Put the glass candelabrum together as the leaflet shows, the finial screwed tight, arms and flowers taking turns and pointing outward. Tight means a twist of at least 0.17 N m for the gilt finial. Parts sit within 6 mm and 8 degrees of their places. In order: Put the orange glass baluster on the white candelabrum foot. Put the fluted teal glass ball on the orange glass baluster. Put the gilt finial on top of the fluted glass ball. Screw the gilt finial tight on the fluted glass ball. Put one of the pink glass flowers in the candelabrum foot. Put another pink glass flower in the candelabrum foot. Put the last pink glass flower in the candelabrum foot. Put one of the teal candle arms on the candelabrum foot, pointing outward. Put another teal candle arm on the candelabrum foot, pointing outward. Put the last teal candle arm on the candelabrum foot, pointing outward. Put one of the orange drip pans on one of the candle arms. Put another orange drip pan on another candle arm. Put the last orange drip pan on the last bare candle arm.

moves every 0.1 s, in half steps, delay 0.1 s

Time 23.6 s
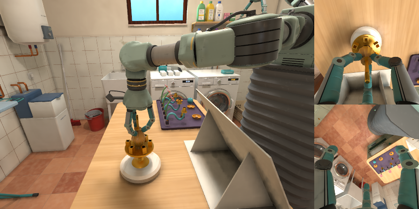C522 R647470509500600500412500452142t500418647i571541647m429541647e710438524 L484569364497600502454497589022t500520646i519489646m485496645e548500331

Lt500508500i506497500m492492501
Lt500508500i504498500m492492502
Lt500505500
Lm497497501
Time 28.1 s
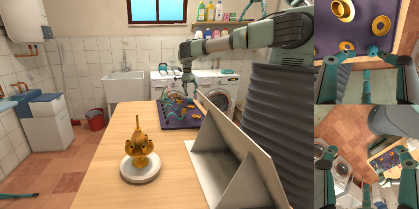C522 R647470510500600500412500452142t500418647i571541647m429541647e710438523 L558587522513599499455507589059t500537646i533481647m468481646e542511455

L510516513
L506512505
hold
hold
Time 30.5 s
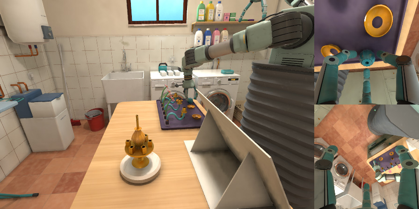C522 R647470509500600500412500452142t500418647i571541647m429541647e710438523 L561602526514599499454508589053t500535646i530483646m470483646e550519460

L504512495t500489501i491505501m509505501
L503502497t500488500i490506500m510506500
Lt500498498i497501498m503502498
Lt500493496i490506495m510506495
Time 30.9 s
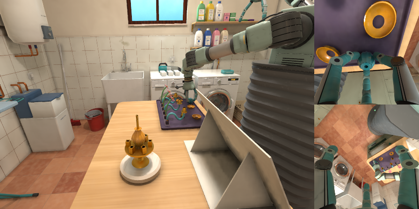C522 R647470509500600500412500452142t500418647i571541647m429541647e710438523 L562604526514599499454507588039t500526648i524486648m476486648e551521460

L503498497t500487493i483510491m516509491
L501486498t500486494m517509492
L501474496
L500464497i483510492
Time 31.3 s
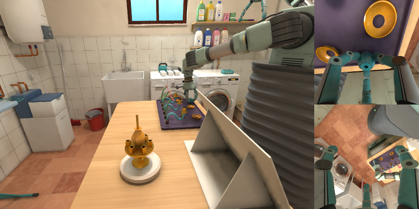C522 R647470509500600500412500452142t500418647i571541647m429541647e710438523 L562604526514599499454508589037t500526646i523487646m477487646e551521460

L501462496
L501470496
hold
hold
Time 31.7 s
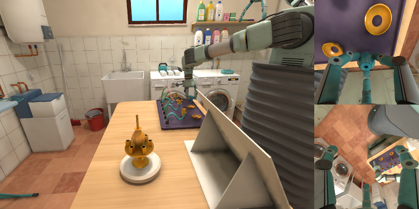C522 R647470509500600500412500452142t500418647i571541647m429541647e710438523 L562599526514599499454507588037t500526646i523487646m477487646e549518459

hold
hold
L499484492
L494470479
L482454456500496500500
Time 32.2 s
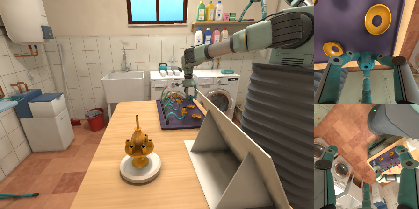C522 R647470509500600500412500452142t500418647i571541647m429541647e710438523 L562598526514599499454508589037t500526646i523487646m477487646e548517459

L472444431500494500500
L461440410500492500500
L454440393500490500500
L451442385500490500500
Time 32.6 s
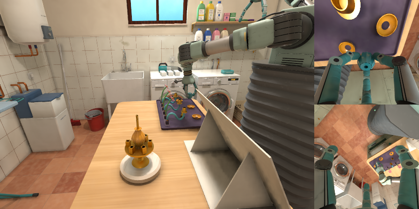C522 R647470510500600500412500452142t500418647i571541647m429541647e710438523 L558590517514599500452507587037t500526646i523487646m477487646e539512449

L449442381500488500500
L452444381498488499500
L449446381498488499500
L451448382497490500500
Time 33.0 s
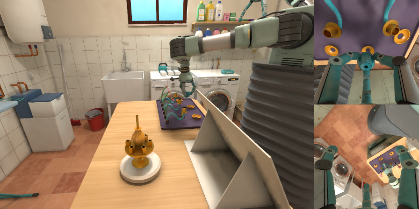C522 R647470509500600500412500452142t500418647i571541647m429541647e710438523 L549581498513599501446506584037t500526646i523487646m477487646e526506430

L449450381499490502500
L449450381499490502500
L447452379500490500500
L447452379498490499500
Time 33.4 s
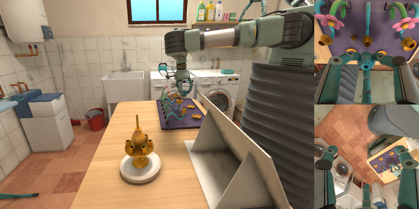C522 R647470509500600500412500452142t500418647i571541647m429541647e710438523 L540573478513599502441506580037t500526646i523487646m477487646e521500408

L447454379498490499500
L449456381497488500500
L446456381499488502500
L446456381499488502500
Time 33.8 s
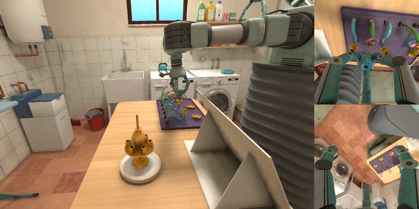C522 R647470509500600500412500452142t500418647i571541647m429541647e710438523 L530565458513599502436507577037t500526646i523487646m477487646e520496387

L446456381499490502500t500488495i482511491m516508493
L446458381499490502500
L445458380500490500500
L443460381500488500500
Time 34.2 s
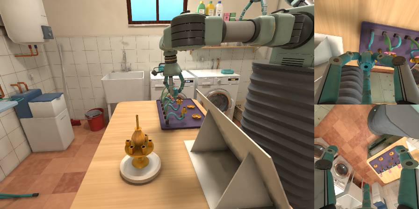C522 R647470509500600500412500452142t500418647i571541647m429541647e710438523 L520559438512599503431506572037t500526646i523487646m477487646e525493367

L443460381498488499500
L443460381497488500500
L443460381499490502500e538500433
L445462380499490502500e536500439
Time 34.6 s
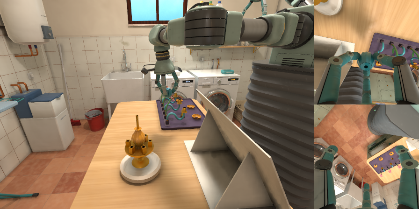C522 R647470509500600500412500452142t500418647i571541647m429541647e710438523 L510552418512599504426507567037t500526646i523487646m477487646e532492351

L445462380499490502500e536500449
L443462378499488502500e531498458
L443464378499488502500
L443464381498488499500
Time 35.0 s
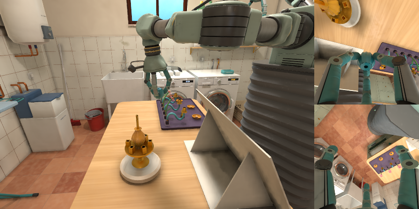C522 R647469509500600500412500452142t500418647i571541647m429541647e710438523 L500546398511599504422506563037t500526646i523487646m477487646e539492341

L445466383498490499500
L448470391498490499500
L455474402497492500500
L464482419499492502500
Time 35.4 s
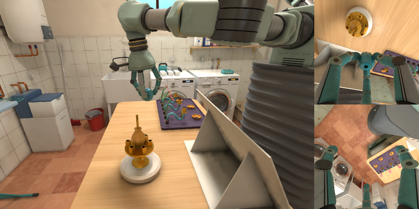C522 R647470509500600500412500452142t500418647i571541647m429541647e710438524 L490541378512599505418507557037t500526646i523487646m477487646e542489337

L472490437499494502500
L482498456
L488502471
L494504482i483512491m516507493
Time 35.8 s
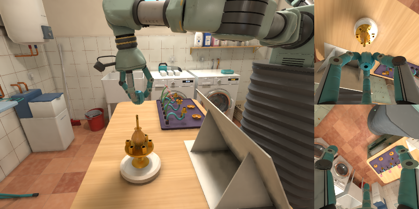C522 R647470509500600500412500452142t500418647i571541647m429541647e710438524 L484540366512599505416507554037t500526646i523487646m477487646e542487337

L498504490
L501502496
hold
L504498501500498500500
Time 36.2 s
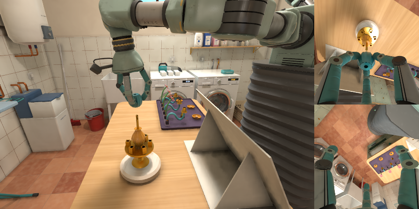C522 R647470509500600500412500452142t500418647i571541647m429541647e710438524 L483541364512599504416507554037t500526646i523487646m478487645e542487337

hold
hold
L504496498
Le493508505
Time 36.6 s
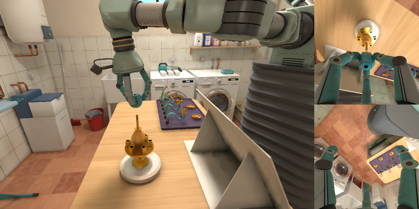C522 R647470509500600500412500452142t500418647i571541647m429541647e710438524 L483541364512599504416507554037t500526646i523487646m478487645e542487337

hold
hold
hold
hold
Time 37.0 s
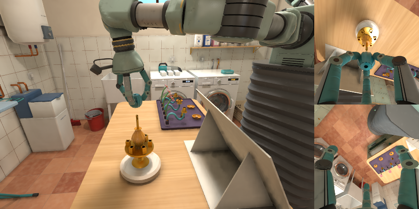C522 R647470509500600500412500452142t500418647i571541647m429541647e710438524 L483541364512599504416508554037t500526646i523487646m478487645e542488337

hold
hold
hold
L504496501
L506496502i482511490
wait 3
L504510498499500502500
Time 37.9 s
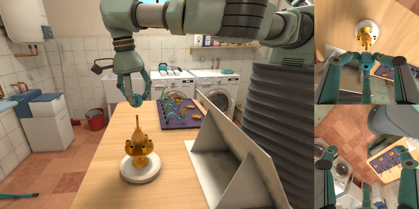C522 R647470509500600500412500452142t500418647i571541647m429541647e710438524 L483541365512599504416507554037t500526646i523487646m478487645e542488337

L506524500497500503500
L506534500
L506532500
L504526498
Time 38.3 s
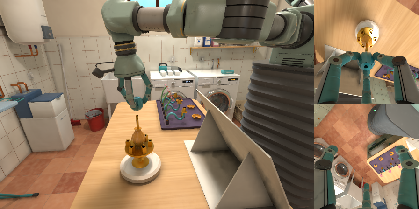C522 R647470509500600500412500452142t500418647i571541647m429541647e710438524 L483545365511599503416507554037t500526646i523487646m478487645e543490336

L503520500
L503514500
L503512500
L504510498
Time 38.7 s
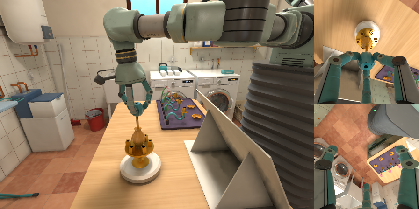C522 R647470509500600500412500452142t500418647i571541647m429541647e710438524 L483549365510599503416507553037t500526646i523487646m478487645e543491336

L504510498
hold
hold
hold
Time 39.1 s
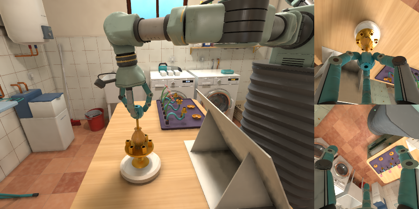C522 R647470509500600500412500452142t500418647i571541647m429541647e710438524 L483552365510599503416507553037t500526646i523487646m478487645e543491336

hold
L504510501
L504524501
L504538501
L503546500
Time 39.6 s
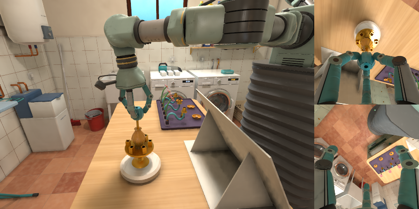C522 R647470509500600500412500452142t500418647i571541647m429541647e710438524 L483553365510599503416507553037t500526646i524487645m478487645e543492336

L503550500t500487495i482509493m515509493e494518508
L503534500e495516506
L504516498
hold
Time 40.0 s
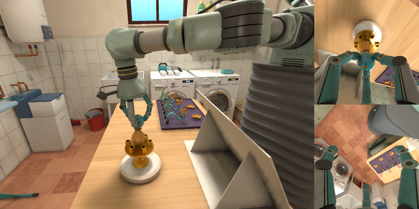C522 R647470509500600500412500452142t500418647i571541647m429541647e710439523 L483561365511599503416507553037t500526645i524487646m478487645e542494336

hold
hold
hold
hold
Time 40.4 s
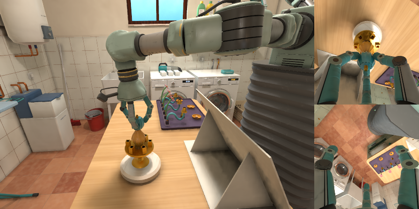C522 R647470509500600500412500452142t500418647i571541647m429541647e710438523 L483562365510599503416507553037t500526645i524487646m478487645e543495336

L504498501t500493498i491505497m508504497
Lt500501500i500501500m501500500
Lt500501500i501499500m499499500
Lt500502500i502499500m498499500
Lt500503500i502498500m497498500
Lt500505500i503497500m495497500
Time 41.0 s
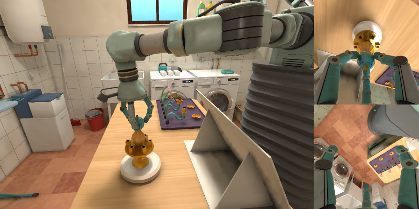C522 R647470509500600500412500452142t500418647i571541647m429541647e710438523 L483562365510599503416507553041t500528646i526486646m477486645e543495336

Lt500505500i503497500m495497501
L503496497m496498501
hold
hold
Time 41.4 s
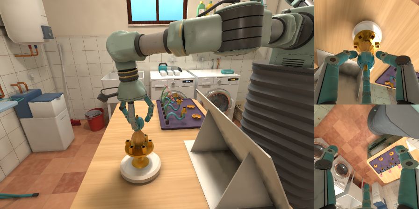C522 R647470509500600500412500452142t500418647i571541647m429541647e710438523 L483562365510599503416507553051t500534646i530483646m471483646e543495336

L501488498t500502500i501499500m498499500
L501472498
L498450499t500502500i502499500m498499500
L498432499
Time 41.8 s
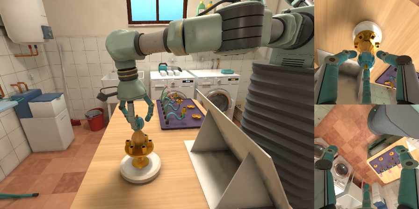C522 R647470509500600500412500452142t500418647i571541647m429541647e710438523 L483561364510599503416507553055t500536646i531482646m470482646e543494336

L509428508499500502500
L525438524497498503500
L546458547496494505500t500499500i497501499m503502499e513500485
L569480574495492506500t500495499i492504498m507504498e516510482
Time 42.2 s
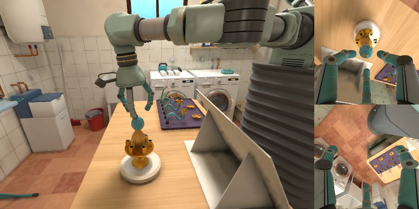C522 R647470509500600500412500452142t500418647i571541647m429541647e710438523 L484550366510600503416507553057t500537646i532482646m469482646e543491336

Re497500503 L581498593496490507500t500499500i498501500m502501500e510520488
L587514605496490507500t500494499i493504498m507504498e501520498
L586526612498490509500t500501501i503499501m497498501e491522511
R503500500 L585534614498490509500e482520521
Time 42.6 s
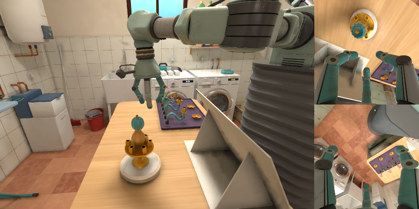C522 R647469509500600500412500452142t500418647i571541647m429541647e710438523 L496549380505600500413504548047t500533646i527484645m473485645e546493333

L583538615499490507500t500502501i504498502m496498502e470518535
L582538614499490507500e463512544
L582540614499490507500t500498500i497501500m503501500
L580542613499490507500t500494499i492504498m508504498
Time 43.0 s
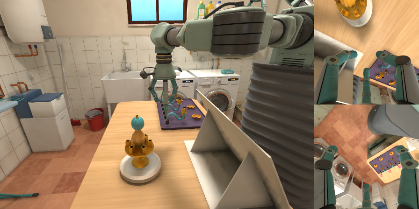C522 R647469509500600500412500452142t500418647i571541647m429541647e710438524 L509556399500600499410501544052t500534646i530483647m470483647e542496337

L580542613501490508500t500498499i497502499m503502499
L579542614501490508500t500501500i502499500m498499500
L579544614501490508500t500502501i503498501m497498501
L579546614501490508500i502499501m498499501
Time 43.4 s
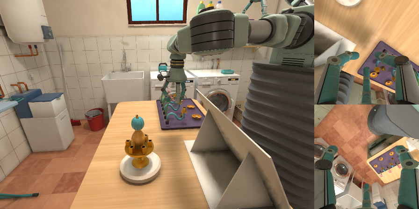C522 R647470509500600500412500452142t500418647i571541647m429541647e710438524 L522563418495600498408496539044t500531646i526485646m474485646e532495350

L579546614501490508500t500499500i498501500m502501500
L577548613501490508500t500494498i492505497m509505497
L575550613501490508500t500499500i499500500m500501500e463508673
L571552615501490508500i502499501m498499501e476514677
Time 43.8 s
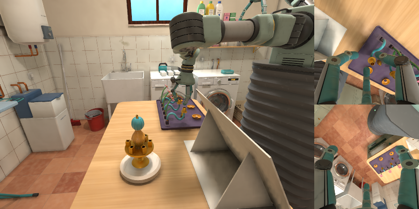C522 R647470509500600500412500452142t500418647i571541647m429541647e710438524 L534571438490599497406492533042t500530646i525486646m475486646e522494374

L557554612501490508500
L537556605502488507500
L516556587503488505500m499499500
L497550566503490503500
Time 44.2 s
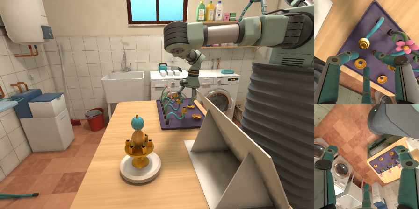C522 R647470509500600500412500452142t500418647i571541647m429541647e710438524 L544581457486599495405487528045t500531646i526485646m474485647e520497402

L487540544504492501500
L485530524
L488522511
L495516503
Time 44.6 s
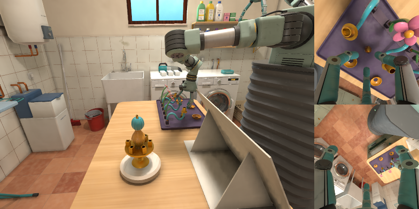C522 R647470509500600500412500452142t500418647i571541647m429541647e710438523 L542589466485599496404486523046t500531647i526485647m473484646e521502411

L499508502
hold
hold
L503498500
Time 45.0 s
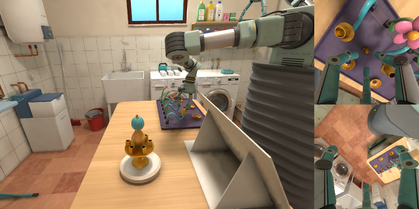C522 R647470509500600500412500452142t500418647i571541647m429541647e710438523 L541591467485599497404486522046t500531647i526485647m473484646e521503412

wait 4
L501498498
hold
hold
L501496498
hold
hold
L500512500496498499500
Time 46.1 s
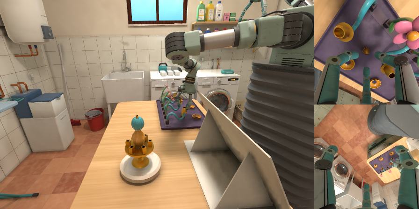C522 R647470509500600500412500452142t500418647i571541647m429541647e710438524 L541592467485599497404486522046t500531647i526485647m473484646e521503411

L497530500491498498500i499500500m501500500
L496552499t500499500
L493562496t500499500m500501500
L494558495t500495499i494504498m505504498
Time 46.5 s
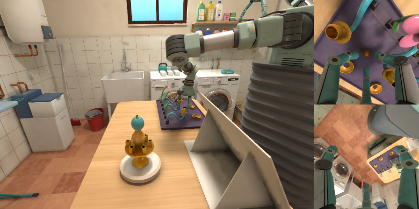C522 R647470509500600500412500452142t500418647i571541647m429541647e710438523 L540597467486599493403488522045t500530646i526485646m474484646e522506414

L494546495t500497500i498502500m502502500
L498528496t500490500i492505500m509505500
L501514496500500500500t500489501i492505501m509504501
Lt500489500i490505500m510505500
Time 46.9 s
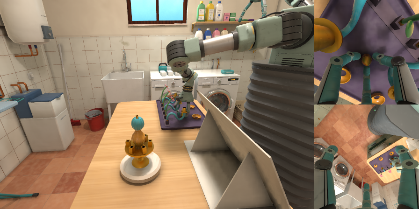C522 R647470509500600500412500452142t500418647i571541647m429541647e710438524 L539605466486599493403488522031t500522646i520488646m479488646e523511415

Lt500499499i497502499m504502499
Lt500492495i490506494m511507494
L501496498t500482490i479512486m521513486
L501486498t500476486i472516480m528517479
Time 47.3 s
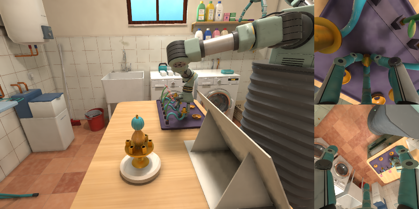C522 R647470509500600500412500452142t500418647i571541647m429541647e710438523 L539606466486599492403488522021t500518646i516491646m483490646e523511415

L501474498t500482491i480512487m522513486
L503464500t500484492i483511489m519512488e496478502
L503462500e496474505
L503472500t500483491i481512488m520513487e498480506
